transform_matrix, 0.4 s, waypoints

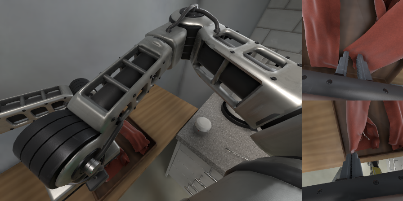R 240 70 125, 19 16 -97, 40 -91 -7, 2. L 447 72 24, 7 6 -100, -40 92 2, 20. Base. Head -22 45. Camera 115 -30 449, 66 -27 -71, -37 -93 0
right matrix: 0.896 0.400 0.193 0.240 0.373 -0.914 0.161 0.070 0.241 -0.073 -0.968 0.125; gripper: 0.002
left matrix: -0.914 -0.398 0.073 0.447 -0.395 0.917 0.055 0.072 -0.089 0.022 -0.996 0.024; gripper: 0.020
base: 0.000 0.000 0.000
head: -0.384 0.785

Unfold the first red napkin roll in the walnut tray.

right matrix: 0.896 0.400 0.193 0.240 0.373 -0.914 0.161 0.070 0.241 -0.072 -0.968 0.125; gripper: 0.000
left matrix: -0.914 -0.398 0.073 0.447 -0.395 0.917 0.055 0.072 -0.089 0.021 -0.996 0.021
head: -0.383 0.785
